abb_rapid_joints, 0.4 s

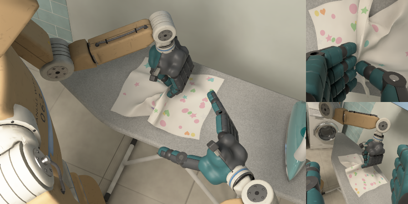R joints 20 31 91 105 -98 -3, 460 -152 1205, -14 93 -34, 90 26 34, 156, tips 0 -96 181, 43 93 184, 14 93 184, -14 93 184, -43 93 184. L joints 22 -2 85 7 -97 -37, 549 143 966, 15 -14 -98, -68 70 -20, 0, tips 0 11 177, 43 -11 182, 14 -11 182, -14 -11 182, -43 -11 182. Torso joints 740. Camera 113 -587 2240, 23 46 -86, 92 -38 5
T_ROB_R: MoveAbsJ [20.0,31.5,90.8,104.5,-98.0,-3.3], vmax, fine, tool0;
T_ROB_R: g_MoveTo 156.4;
T_ROB_R: Set_thumb [0.0,-95.9,180.6];
T_ROB_R: Set_index [42.7,93.0,183.6];
T_ROB_R: Set_middle [14.2,93.0,183.6];
T_ROB_R: Set_ring [-14.2,93.0,183.6];
T_ROB_R: Set_little [-42.7,93.0,183.6];
T_ROB_L: MoveAbsJ [22.3,-1.6,85.2,6.8,-96.8,-37.4], vmax, fine, tool0;
T_ROB_L: g_MoveTo 0.0;
T_ROB_L: Set_thumb [0.0,11.0,177.4];
T_ROB_L: Set_index [42.7,-11.3,182.3];
T_ROB_L: Set_middle [14.2,-11.3,182.3];
T_ROB_L: Set_ring [-14.2,-11.3,182.3];
T_ROB_L: Set_little [-42.7,-11.3,182.3];
Set_torso [740.0];

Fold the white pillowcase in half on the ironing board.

T_ROB_R: MoveAbsJ [19.9,31.5,90.9,104.5,-98.0,-3.3], vmax, fine, tool0;
T_ROB_R: Set_thumb [0.0,-95.8,180.6];
T_ROB_R: Set_index [42.7,92.8,183.7];
T_ROB_R: Set_middle [14.2,92.8,183.7];
T_ROB_R: Set_ring [-14.2,92.8,183.7];
T_ROB_R: Set_little [-42.7,92.8,183.7];
T_ROB_L: MoveAbsJ [17.7,0.4,90.9,8.7,-98.1,-38.7], vmax, fine, tool0;
T_ROB_L: g_MoveTo 0.4;
T_ROB_L: Set_thumb [0.0,8.5,176.2];
T_ROB_L: Set_index [42.7,-9.3,181.5];
T_ROB_L: Set_middle [14.2,-9.3,181.5];
T_ROB_L: Set_ring [-14.2,-9.3,181.5];
T_ROB_L: Set_little [-42.7,-9.2,181.5];
